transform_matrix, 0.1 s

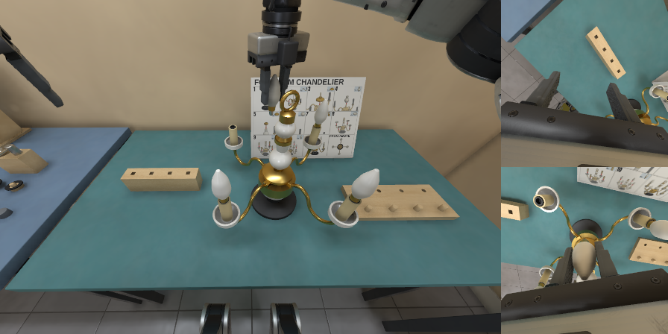R 521 -54 305, 0 1 -100, 41 -91 -1, 33. L 365 353 356, 20 8 -98, 64 -77 7, 76. Base. Head 0 46. Camera 121 0 477, 70 0 -72, 0 -100 0
right matrix: 0.911 0.413 -0.001 0.521 0.413 -0.911 0.006 -0.054 0.002 -0.006 -1.000 0.305; gripper: 0.033
left matrix: 0.745 0.635 0.204 0.365 0.634 -0.769 0.082 0.353 0.209 0.068 -0.976 0.356; gripper: 0.076
base: 0.000 0.000 0.000
head: -0.001 0.800

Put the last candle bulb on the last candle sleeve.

right matrix: 0.911 0.412 -0.001 0.520 0.412 -0.911 0.006 -0.054 0.002 -0.006 -1.000 0.305; gripper: 0.000
base: 0.001 0.000 0.005
head: 0.001 0.797
